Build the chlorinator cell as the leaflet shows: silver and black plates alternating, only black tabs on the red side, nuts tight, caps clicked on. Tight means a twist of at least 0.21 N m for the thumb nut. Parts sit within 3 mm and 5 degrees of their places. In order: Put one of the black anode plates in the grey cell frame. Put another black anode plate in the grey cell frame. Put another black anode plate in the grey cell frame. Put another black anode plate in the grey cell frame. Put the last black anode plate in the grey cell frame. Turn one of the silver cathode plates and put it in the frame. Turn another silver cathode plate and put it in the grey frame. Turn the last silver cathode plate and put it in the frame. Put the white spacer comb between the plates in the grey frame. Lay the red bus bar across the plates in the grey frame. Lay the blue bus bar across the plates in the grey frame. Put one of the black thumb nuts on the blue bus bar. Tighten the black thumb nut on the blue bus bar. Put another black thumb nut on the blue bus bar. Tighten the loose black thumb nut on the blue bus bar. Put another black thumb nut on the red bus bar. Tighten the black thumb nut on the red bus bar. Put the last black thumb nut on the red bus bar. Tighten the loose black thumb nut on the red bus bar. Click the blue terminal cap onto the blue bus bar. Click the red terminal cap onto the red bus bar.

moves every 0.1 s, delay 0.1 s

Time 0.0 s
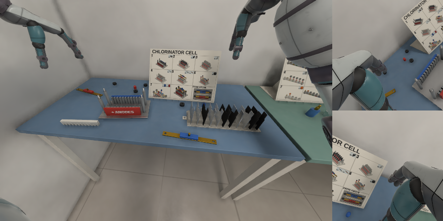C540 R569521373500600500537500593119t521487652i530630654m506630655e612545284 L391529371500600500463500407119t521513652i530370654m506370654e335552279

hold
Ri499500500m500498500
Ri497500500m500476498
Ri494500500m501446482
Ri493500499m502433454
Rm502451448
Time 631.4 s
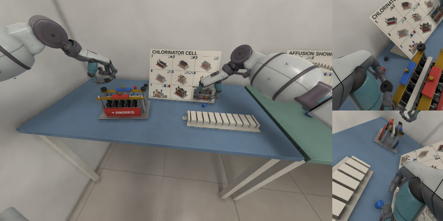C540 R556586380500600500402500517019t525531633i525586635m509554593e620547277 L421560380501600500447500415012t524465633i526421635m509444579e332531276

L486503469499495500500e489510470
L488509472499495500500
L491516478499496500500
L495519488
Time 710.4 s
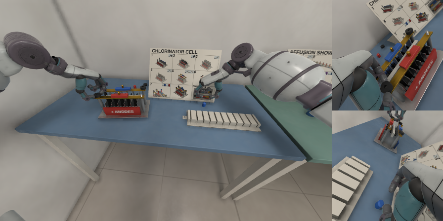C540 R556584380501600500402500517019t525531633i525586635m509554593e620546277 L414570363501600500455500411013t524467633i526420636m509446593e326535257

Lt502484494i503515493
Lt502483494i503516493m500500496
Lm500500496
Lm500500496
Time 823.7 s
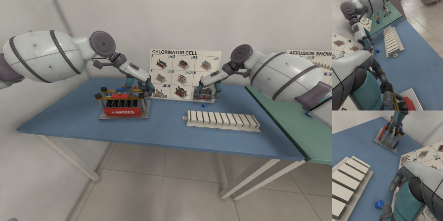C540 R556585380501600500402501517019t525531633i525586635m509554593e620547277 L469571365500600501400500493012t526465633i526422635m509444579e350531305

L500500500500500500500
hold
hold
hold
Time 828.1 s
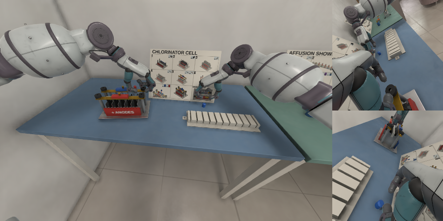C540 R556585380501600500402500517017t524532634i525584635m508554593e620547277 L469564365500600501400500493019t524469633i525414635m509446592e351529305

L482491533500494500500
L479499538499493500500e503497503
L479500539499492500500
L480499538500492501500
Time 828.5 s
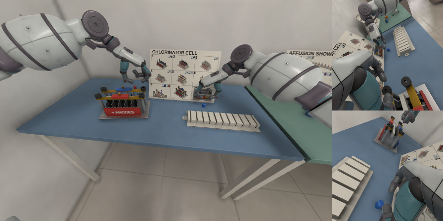C540 R556586380501600500402501517017t524532634i525584635m508554593e620547277 L462559377501600500401501485019t524469633i525414635m509446593e352529307

L481500536501492501500
L481499536501492501500
L481500536501492500500
L481502536501493500500
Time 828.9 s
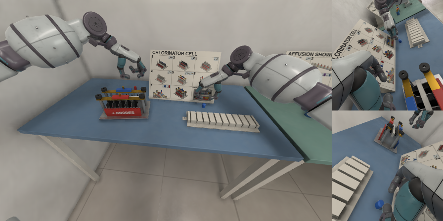C540 R556587381501600500402500517017t524532634i525584635m508554593e620548277 L454559393500600499403500474019t524469633i525414635m509446593e354529309

L482506537501493501500e508498508
Re501502501 L486513537501492501500
L489517537501492500500e510501511
L490522536500492500500
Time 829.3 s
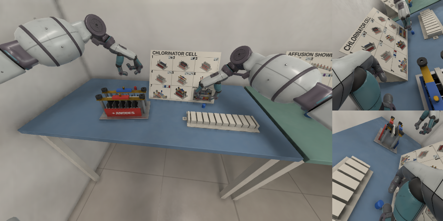C540 R556586381501600501402500517017t524532634i525584635m508554593e620547277 L447561408500600500407500464019t524469633i525414635m509446593e358529313

R500499501 L491517536501493500500
R499501500 L491520534501493501500
R499505499 L492521533501493501500
R499508500 L492526531501493501500
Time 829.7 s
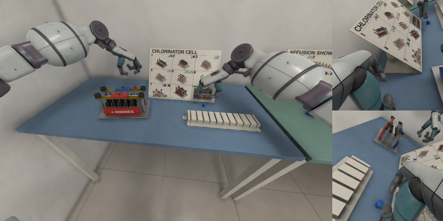C540 R556585380501600500402500517017t524532634i525584635m508554593e620547277 L443567422500600499411500455019t524469633i525414635m509446593e363529318

R499511500 L494531526501494500500e510506508
R499511500 L497536517501496500500
R499510499 L501536510501497500500
R500509499 L501532505
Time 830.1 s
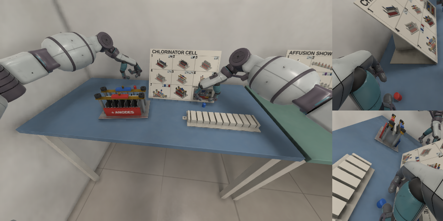C540 R555589380501600500402501517017t524532634i525584635m508554593e620549276 L440580433500600499415500448019t524469633i525414635m509446593e368532322

R500505500 L501522504
hold
L501503500
R500500500
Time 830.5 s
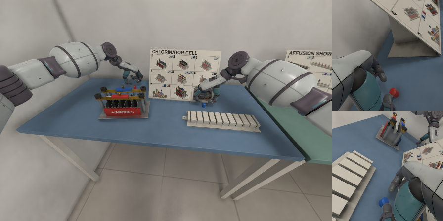C540 R555592380501600500402500517017t524532634i525584635m508554593e620550276 L441590435500600499416500446019t524469633i525414635m509446593e369536323

hold
hold
hold
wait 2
R500501500499499501500 L500501499
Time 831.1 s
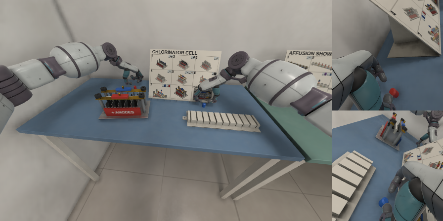C540 R555592380501600500402500517017t524532634i525584635m508554593e620550276 L441590435500600500416500446019t524469633i525414635m509446593e369536323

R499503500 L499504498501499500500
R499505500 L499506498
R500505500 L499506498
R500505500 L500506499
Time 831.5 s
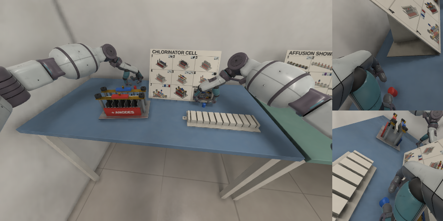C540 R555593380500600499401500517017t524532634i525584635m508554593e620551277 L441591434500600500416500446019t524469633i525414635m509446593e368537322

R501505500 L500506500
R500505500 L500507500
R500505500 L500506500
R500505500 L500506500
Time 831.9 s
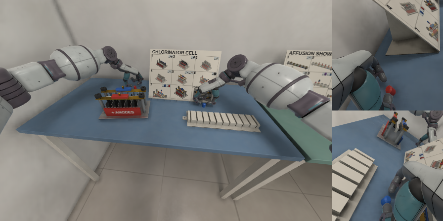C540 R555595380500600499401500517017t524532634i525584635m508554593e619552276 L441594434500600500416500446019t524469633i525414635m509446593e367538322

R500504500 L500505500
R500504500 L500506500
R500505500 L499506500e500498500
R500505500 L499506500
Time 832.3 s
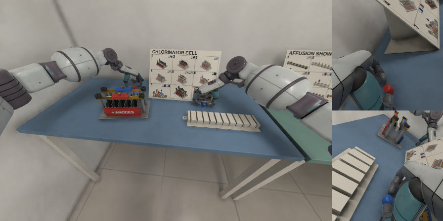C540 R555597380500600499401500517017t524532634i525584635m508554593e619553276 L441596434500600500416500446019t524469633i525414635m509446593e368539322

R500504500 L500504500
L501504500
hold
hold
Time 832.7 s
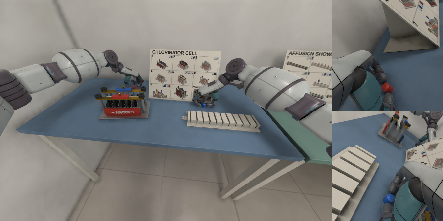C540 R555599380500600499401500517017t524532634i525584635m508554593e619554276 L441598434500600500416500446019t524469633i525414635m509446593e368539322

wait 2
Rt500502500i500498500 Lt500498500i500502500
R500499500t500505500i501495500 Lt500496500i501505500
Lt500496500
Ri501495500 Lt500496500i501505500
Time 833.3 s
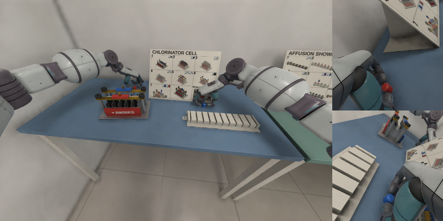C540 R555599380500600500401500517013t524535634i526581635m508554593e619554276 L441598434500600500416500446015t524467634i526418635m509446593e368539322

Rt500502500i501495500 Li500505500
Ri500495500 Li500505500
Rt499502500i500495500 Lt500498499i500505500
Rt500499499i500500499 Lt500497499i501505500
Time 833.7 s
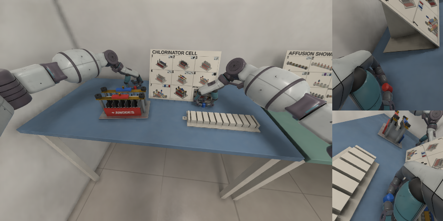C540 R555599380500600500401500517007t524537634i527575636m508554593e619554276 L441598434500600500416500446009t524464634i526423635m509446593e368539322

Rt500501499i500498499m500500499 Lt500497500i501505500
Rt501503498i501497498m500499496 Lt500501500i500501500
Lt500498499i500502498m500500498
Rt501505498i501495498m500500496 Lt500496498i500503498m500501496
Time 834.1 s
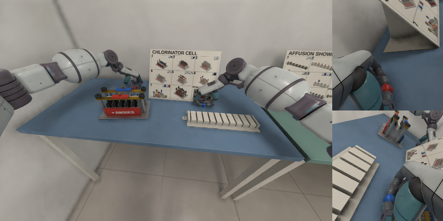C540 R555599380500600500401500517006t524538633i527574635m509554590e619554276 L441598434500600500416500446007t524464634i527426636m509446593e368539322

Rm500500496
Rm500500496 Lt501495498i501505498m500500496
Rm500500496 Lm500500496
Rm500500496 Lt501495499m500500496
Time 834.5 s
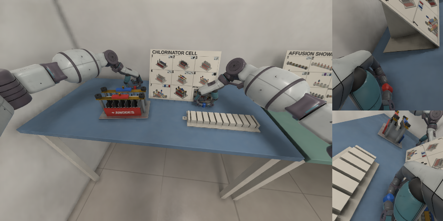C540 R555599380500600500401500517005t525538632i527574635m509554585e619554276 L441598434500600500416500446005t524462633i527427635m509446588e368539322

L500499500m500500496
R500496500t500504499m500500496 L500496500
R500492500 L500492500m500500496
R500490500 L500490500
